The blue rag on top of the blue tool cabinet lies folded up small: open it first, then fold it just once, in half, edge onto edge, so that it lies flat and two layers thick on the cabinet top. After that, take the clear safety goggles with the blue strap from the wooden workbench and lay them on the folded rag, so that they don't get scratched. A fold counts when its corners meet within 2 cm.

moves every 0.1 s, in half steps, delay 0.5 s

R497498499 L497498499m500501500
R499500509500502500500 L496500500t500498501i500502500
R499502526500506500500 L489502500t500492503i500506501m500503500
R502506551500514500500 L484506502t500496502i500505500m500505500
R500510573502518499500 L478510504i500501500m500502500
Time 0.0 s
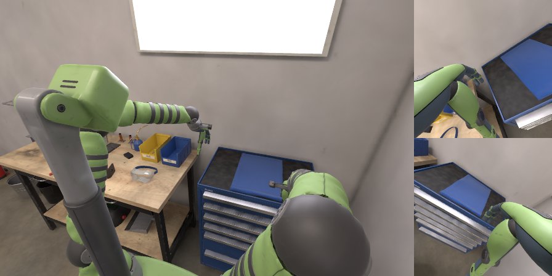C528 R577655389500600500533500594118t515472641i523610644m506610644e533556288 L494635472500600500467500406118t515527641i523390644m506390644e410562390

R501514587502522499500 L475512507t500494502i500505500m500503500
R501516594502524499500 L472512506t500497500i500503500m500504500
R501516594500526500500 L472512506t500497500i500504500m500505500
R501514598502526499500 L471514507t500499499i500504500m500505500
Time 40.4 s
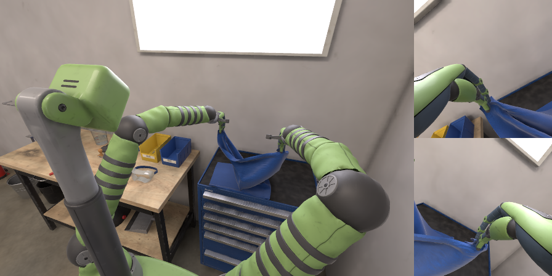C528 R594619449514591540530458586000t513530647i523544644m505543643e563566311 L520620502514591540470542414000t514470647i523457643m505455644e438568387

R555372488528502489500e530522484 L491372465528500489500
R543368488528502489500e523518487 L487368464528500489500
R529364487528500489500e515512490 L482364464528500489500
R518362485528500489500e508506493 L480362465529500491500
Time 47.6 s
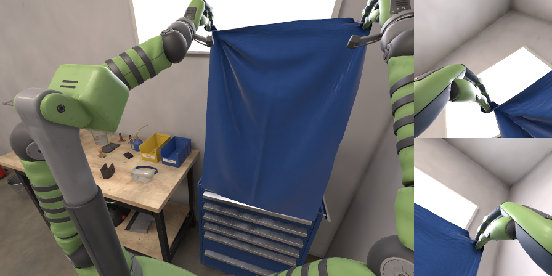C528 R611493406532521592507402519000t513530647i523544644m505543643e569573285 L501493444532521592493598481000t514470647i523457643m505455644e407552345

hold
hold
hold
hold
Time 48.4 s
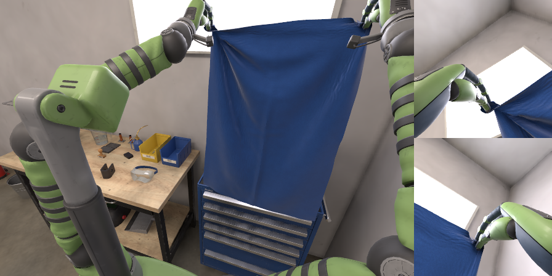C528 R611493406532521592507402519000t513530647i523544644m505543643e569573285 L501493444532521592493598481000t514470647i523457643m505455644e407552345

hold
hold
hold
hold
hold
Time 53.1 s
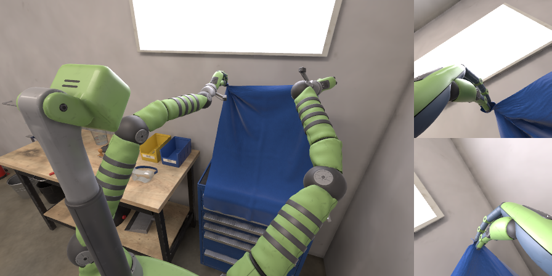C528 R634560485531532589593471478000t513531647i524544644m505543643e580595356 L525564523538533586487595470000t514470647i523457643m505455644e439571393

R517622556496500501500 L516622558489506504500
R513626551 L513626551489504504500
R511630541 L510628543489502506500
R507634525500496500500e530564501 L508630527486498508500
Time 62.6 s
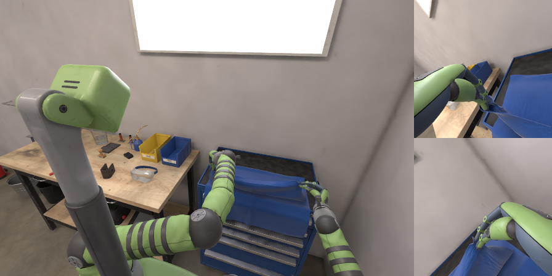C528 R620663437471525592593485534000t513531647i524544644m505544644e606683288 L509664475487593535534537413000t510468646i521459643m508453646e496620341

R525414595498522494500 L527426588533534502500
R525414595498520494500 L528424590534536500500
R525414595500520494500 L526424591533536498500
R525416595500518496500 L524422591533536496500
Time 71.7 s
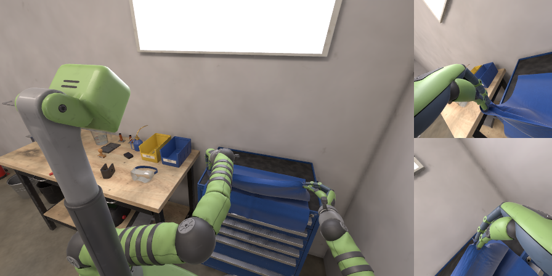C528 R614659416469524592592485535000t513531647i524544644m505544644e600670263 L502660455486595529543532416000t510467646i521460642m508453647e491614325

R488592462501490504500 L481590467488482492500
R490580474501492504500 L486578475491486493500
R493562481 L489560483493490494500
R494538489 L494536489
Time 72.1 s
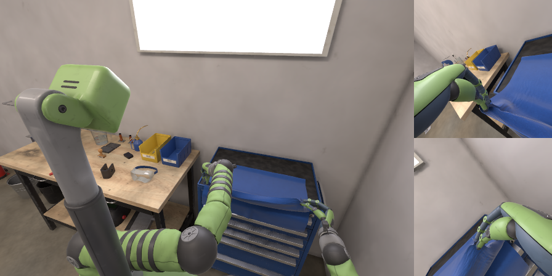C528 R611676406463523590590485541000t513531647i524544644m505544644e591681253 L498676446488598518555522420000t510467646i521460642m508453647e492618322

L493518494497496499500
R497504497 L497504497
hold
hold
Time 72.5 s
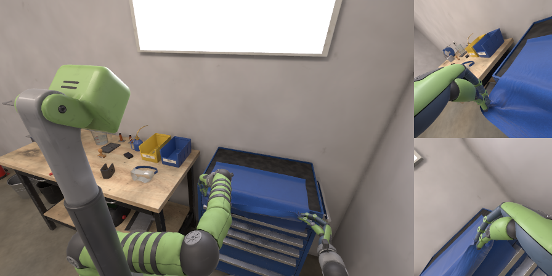C528 R609690401458521588588486545000t513532647i524544644m505544644e587683248 L496690441491599512563515424000t510467646i521460642m508453647e494621322

hold
hold
hold
hold
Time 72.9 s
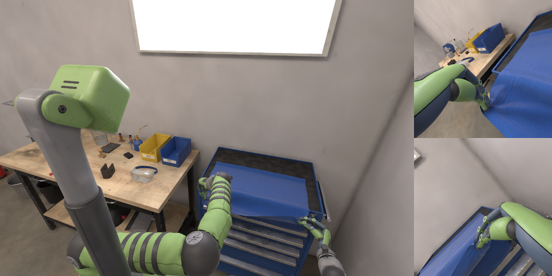C528 R609692401458521588588486545000t513532647i524544644m505544644e586684248 L496692440491599511565514425000t510467646i521460642m508453647e494622323

hold
hold
hold
Rt504529496 Li497514492
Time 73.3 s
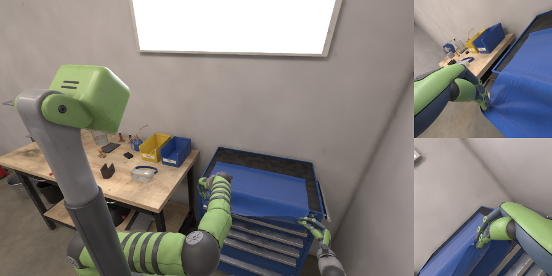C528 R609692401458521588588486546000t513532647i524544644m505544644e586683248 L496692440491599510565514425000t510467646i521460642m508453647e494622323

Rt503520498i497490494m501496496 Lt506479498i499507495m497509493
Rt503505500i499503498m501505499 Lt505495501i501494500m498499496
Rt502496500i500510500m501511500 Lt505506501i501485502m498492498
Rt502493500i499510500m501510500 Lt505509501i501485502m500493498
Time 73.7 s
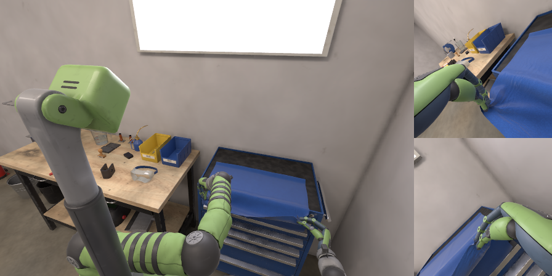C528 R609692401458521588588486546000t513532647i524544644m505544644e586683248 L496692440491599510565514425000t510467646i521460642m508453647e494622323

Rt501492500i499508501 Lt504510500i500489501m500494499
Rt500497500i500503500m500502500 Lt501504500i500497500m500498500
Lt499500500
Rt500496500i500503500m500503500 Lt499503500i500498500m500496500
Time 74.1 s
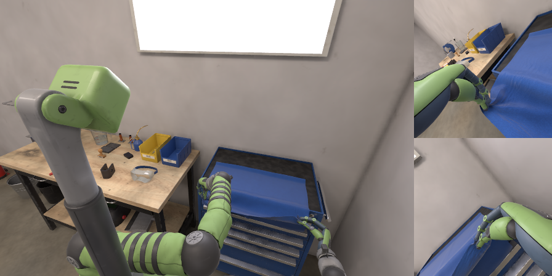C528 R609692401458521588588486546001t514533647i523549643m506550644e586683248 L496692440491599510565514425000t512466646i523453643m506449644e494622323

Rt500492500i500507500m500507500 Lt499507500i500493500m500493500
Ri500507500m500507500 Lt500507500
hold
hold
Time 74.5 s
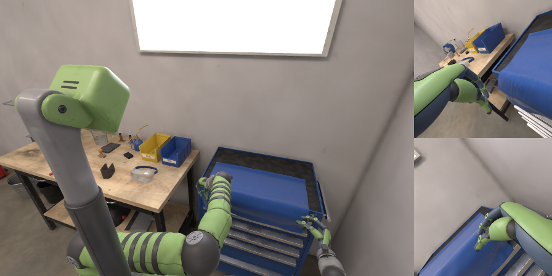C528 R609692401458521588588486546015t515526647i523556644m506556644e586683248 L496692440491599510565514425016t515474647i523443644m506444644e494622323

hold
R500498496t500496500i500503500m500503500 L497496497t500503500i500497500m500497500
R506496481499500496500t500495500i500504500m500504500 L493484494502504499500t500505500i500496500m500496500
R512494470498500494500 L491474488503508501500m500496500
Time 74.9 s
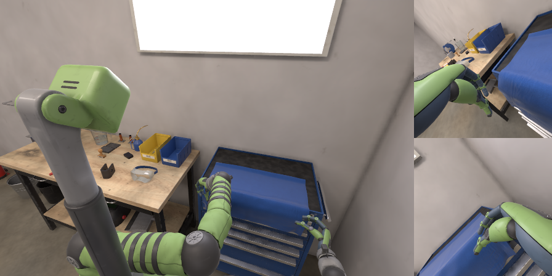C528 R609692401458521588588486546029t515519647i523563644m506563644e586683248 L496692440491599510565514425029t515481647i523437644m506437644e494622323

R510492470 L491474488e481456488
Le476436505
L497494497500502500500e472420521
Le471420530
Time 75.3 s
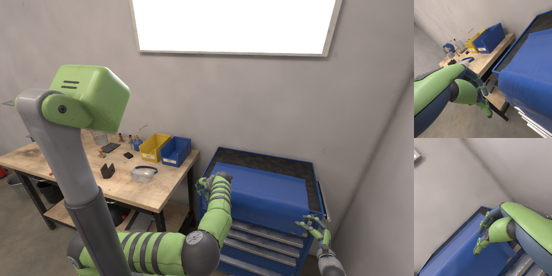C528 R609692400458521588588486546035t515516647i523566644m506566644e586683247 L496692440491599511564514425034t515484647i523434644m506434644e494622322

Le470424535
Le469426537
L497498499e468430540
Le467434543
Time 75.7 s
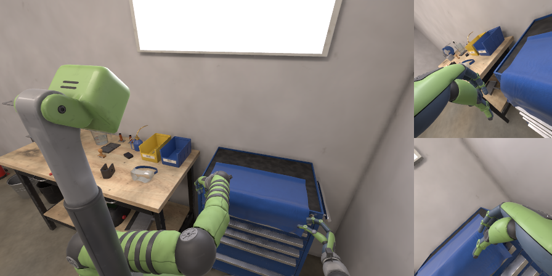C528 R610692396458523588588485546038t515514647i523567644m506567644e586678245 L495688439491599512562515423038t515486647i523433644m506432644e490613322

Le466438545
Le465440548
Le465442550
Le464446552
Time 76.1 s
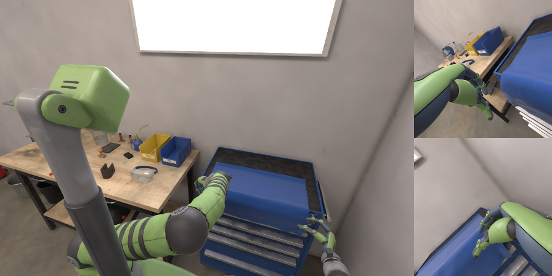C528 R611692396458522588588485546038t515514647i523567644m506567644e586678245 L495688439491599512562515423038t515486647i523433644m506432644e485601328

Le463448555
Le460452558
Le459454561
Le458458563
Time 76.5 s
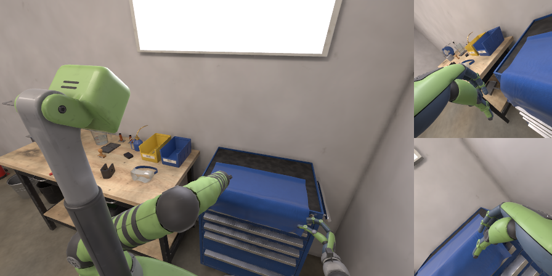C528 R611692396458522588588485546038t515514647i523567644m506567644e586678245 L495688439490599512562515423038t515486647i523433644m506432644e480591335

Le458462565
Le457464568
Le456468570
Le457472572
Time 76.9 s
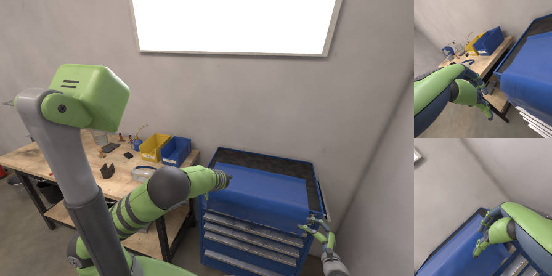C528 R611692396458522588588485546038t515514647i523567644m506567644e586678245 L495688439490599512562515423038t515486647i523433644m506432644e474583344

Le456476575
Le456480575
Le456484577
Le456490577
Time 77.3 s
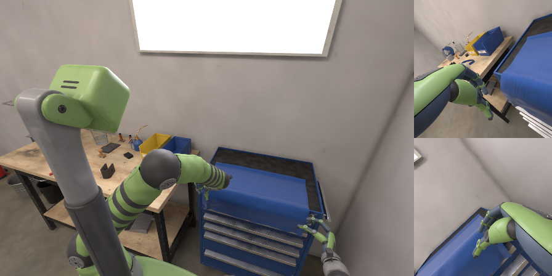C528 R611692396458523588588485546038t515514647i523567644m506567644e586678245 L495688439490599512562515423038t515486647i523433644m506432644e467576355

Le456494577
Le456498577
R499496496499500496500t500497500i500503500m500504500 L497496499499502498500t500503500i500497500m500497500e457498568
R504490483495500487500 L493484492502512499500e457488538
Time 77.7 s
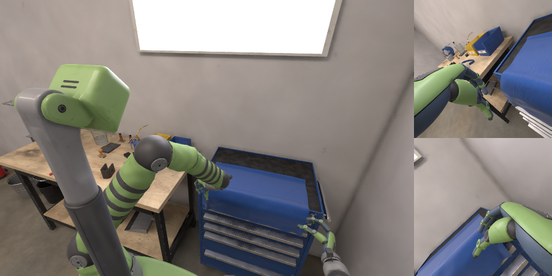C528 R611692396458523588588485546038t515514647i523567644m506567644e586678245 L495688439490599512562515423038t515486647i523433644m506432644e460573367

R511484472490500474500i500503500 L489474487505524502500i500497500e457478506
R512478470487500464500 L485472484510532503500
R509476477482498458500 L486478486512536504500
R506476487481498456500 L486486490511538502500
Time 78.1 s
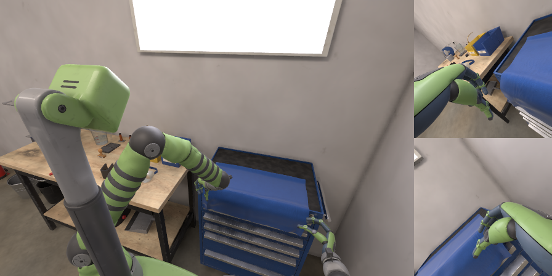C528 R611692396458523588588485546040t515513647i523568644m506568644e586678245 L495688439490599512561515423040t515487647i523432644m506432644e453572379

R502474493481496456500 L486490492511538502500
R502476493481498456500 L486490492510538503500
R501476491480498454500e501460497 L486488492512538504500
R501476491482498453500 L485488493512538504500
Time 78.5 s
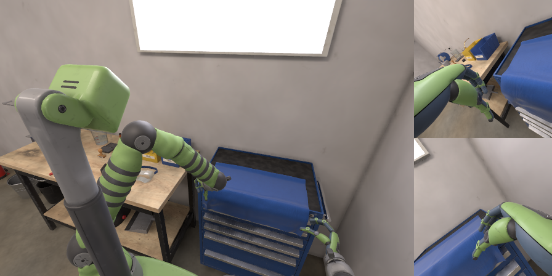C528 R613690392463535586584474547045t515511647i523571644m506571644e585669242 L493685437491598517549519415045t515489647i523429644m506429644e446568379

R499478492482496453500 L486490492512538504500
R500478494480496454500 L485490493511536502500
R500478494481496456500e502464499 L485492495511536502500e480492493
R498478494481498456500e500470500 L487490494511536502500e467488491
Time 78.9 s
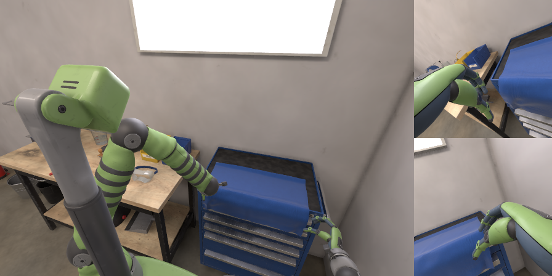C528 R614687391473552581575459552045t515511647i523571644m506571644e586660241 L492683437494597525530526408045t515489647i523429644m506429644e442565375

R498480494484498459500e499480498 L489492493510534503500
R498484494487498466500e499488498 L489492493507528502500
R499486496491498476500e500492500 L492494495505520502500
Re499494498
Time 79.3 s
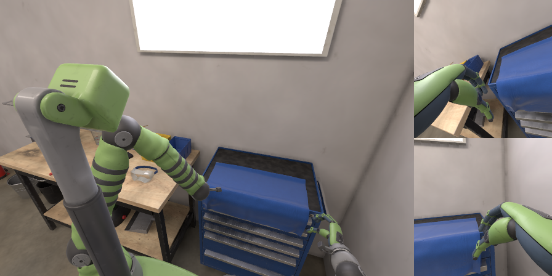C528 R615685389486566574562448559045t515511647i523571644m506571644e586654241 L490681437498595532510532406045t515489647i523429644m506429644e437562373

hold
hold
L496498500
hold
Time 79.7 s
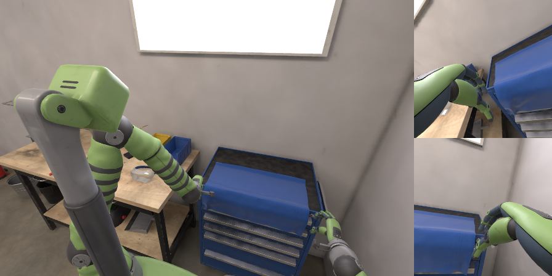C528 R616683388499573568550441564045t515511647i523571644m506571644e586652240 L489680436503593537494537407045t515489647i523429644m506429644e432560373

Rt500499500i500501500m500501500 Lt500501500m500499500
R497496510496500500500t500493499i500507500m500507500 L503498507499502498500t500507499i500494500m500494500
R497492527490500497500t500488498i500512500m500512500 L510494522496506500500t500512498i500488500m500488500
R498486550483500494500t500484497i500516500m500516500 L519492540492510501500t501516497i500484499m500484499
R497480572476500492500t501483497i500517500m500517500 L528490556488514502500t501517497i500483499m500483499
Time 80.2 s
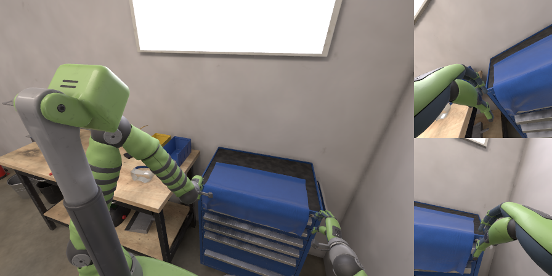C528 R616682388501574567548441564045t515511647i523571644m506571644e586651240 L489680436503593537491537408045t515489647i523429644m506429644e432560373

R499476586471500492500t500484500i500517500m500517500 L536488566486516503500t500515501i500483500m500483500
R497476593469500491500t500483499i500517500m500517500 L539486569485518501500t500517499i500483500m500483500
R498478595467502493500t500483497i500516500m500516500 L540488571485520501500t500517496i500483500m500483500
R498482595467502493500t500487496e535378637 L538492573485520501500t500514495
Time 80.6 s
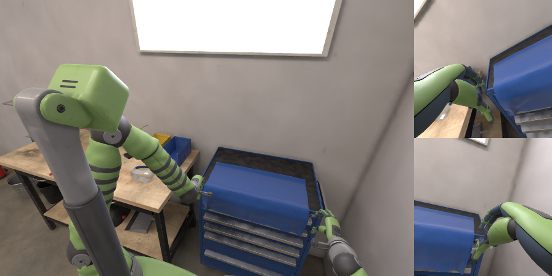C528 R616682390501576565548442566063t515502645i523580644m506580644e589648244 L490680437504593536490536407062t515497645i523421644m506421644e431560374

R498486597468502495500m500506499 L539496575486520503500
R501494598466502496500m500502499 L542502578484520504500
R502500600468502499500 L542506578484520504500e532530544
R503506599468502501500 L543514580484520504500
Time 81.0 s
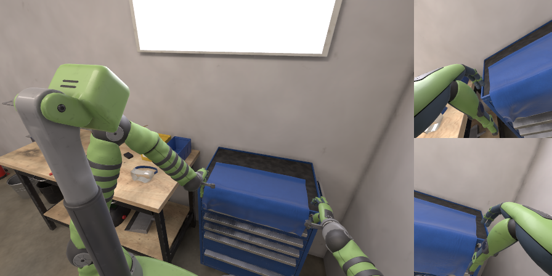C528 R617680403505585552546452575105t515482644i523602644m506602644e599631262 L496678447505596528481529406104t515517645i523398644m506398644e430561379

R505512599469504503500 L542518578486520503500
R507518596470504505500 L544524577486520503500
R505524597471504507500e510520639 L542526576487520505500
R504528595471504507500e509538638 L542528576487520505500
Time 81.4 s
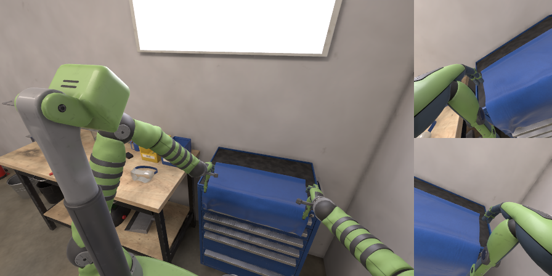C528 R617679418507593536545465582118t515473641i523610644m506611644e603614286 L503678459505598519470520407118t515527641i523390644m506390644e432565386

R503526587472504506500e507546626 L537526569487518505500
R502520572478504504500 L531522559489516504500
R500514549484502504500 L519514540
R499506526 L510506520
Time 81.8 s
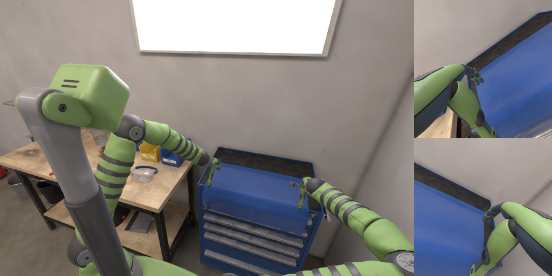C528 R619682433505598519548481586118t515473641i523610644m506611644e604610309 L510682471504599510460511409118t515528641i523390644m506390644e436573397

hold
hold
hold
hold
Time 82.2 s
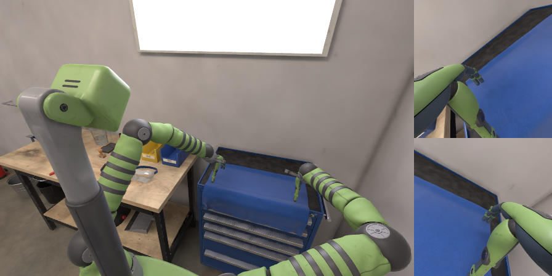C528 R620686446501600504550496586118t515473641i523610644m506611644e605616327 L516687482501600503451503413118t515528641i523390644m506390644e435583411

hold
L497498499
hold
hold
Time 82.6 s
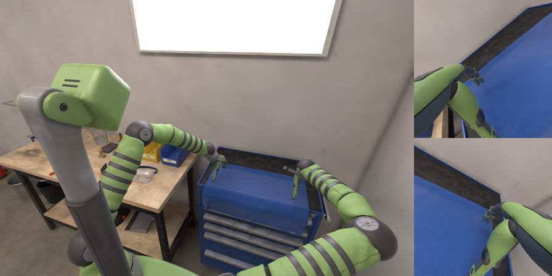C528 R620687448500600501550499586118t515473641i523610644m506611644e605617329 L517687483501600502450502414118t515528641i523390644m506390644e435584412

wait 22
R496512501 L498514501
R498528505 L500528504
R498542507 L500544506
R500546506 L500546504
R499542503 L499544503
R497534499 L497534499
Re506520504 L497522499
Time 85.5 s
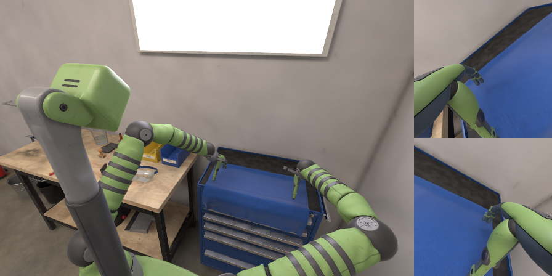C528 R620688448500600502550498586118t515473641i523610644m506611644e605618330 L517688484501600502450502414118t515528641i523390644m506390644e436584413

R498510501 L496510501
R502502512 L501502513
R507502525t501500500 L505502526
R512502538 L510502539
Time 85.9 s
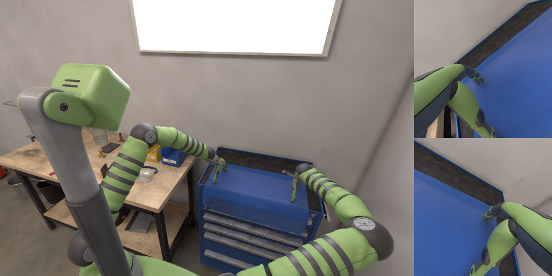C528 R620695449500600501550499586118t515473641i523610644m506611643e605621331 L518695485501600502450502413118t515528641i523390644m506390644e440587414

R515500546 L513502546m500499500
R513500546m500500501 L513500546
R513500540i500501499 L510500543
R506500528 L507500529
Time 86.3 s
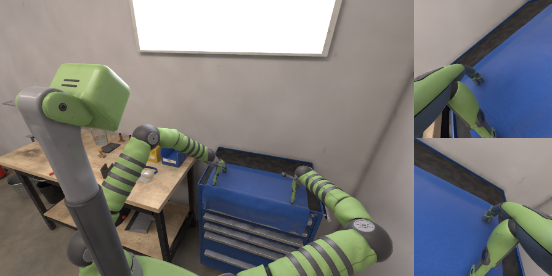C528 R620697450500600502550498587118t515472641i523610644m506610643e606623333 L518697485501600502450502414118t515528641i523390644m506390644e440589415

Ri500501500 Lt501498501m499498501
Rt500501500m500502500
Lt501497501
Rt500502501i500499500 Lt501497501
